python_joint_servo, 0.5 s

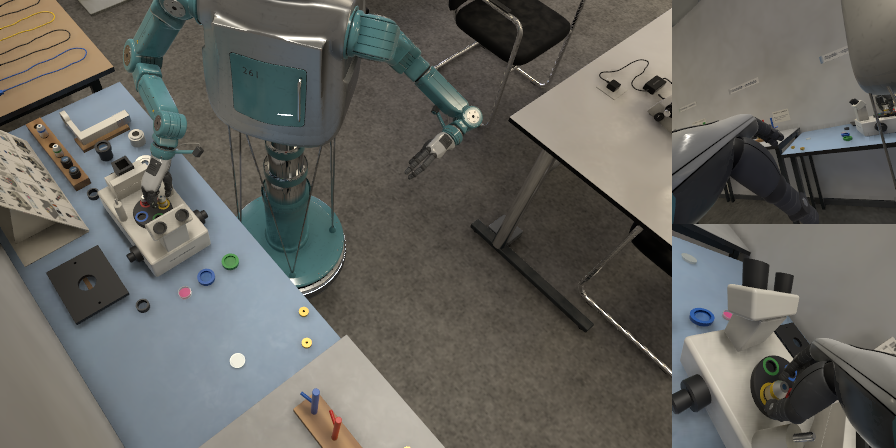R joints -4 36 -31 124 -6 -78 61, 351 -242 121, 0 1 -100, 96 -29 0, 18, tips 15 24 125, 16 71 125, 6 44 74. L joints -46 4 59 82 124 -94 -88, 45 399 150, 46 -58 -67, -83 -1 -55, 96, tips 15 12 123, 21 -106 124, 4 -106 125. Torso joints 422. Base. Camera 1150 403 1471, -54 -10 -84, -27 96 6
right.servo_j([-0.072, 0.633, -0.535, 2.171, -0.098, -1.353, 1.071])
right.gripper.move(0.018)
right.move_thumb(0.015, 0.024, 0.125)
right.move_index(0.016, 0.071, 0.125)
right.move_middle(0.006, 0.044, 0.074)
left.servo_j([-0.809, 0.070, 1.030, 1.431, 2.156, -1.636, -1.531])
left.gripper.move(0.096)
left.move_thumb(0.015, 0.012, 0.123)
left.move_index(0.021, -0.106, 0.124)
left.move_middle(0.004, -0.106, 0.125)
torso.move(0.422)
base.move(0.000, 0.000, 0.000)

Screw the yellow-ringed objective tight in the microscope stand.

right.servo_j([-0.070, 0.630, -0.538, 2.171, -0.103, -1.359, 1.068])
right.gripper.move(0.008)
right.move_thumb(0.015, 0.031, 0.125)
right.move_index(0.016, 0.064, 0.125)
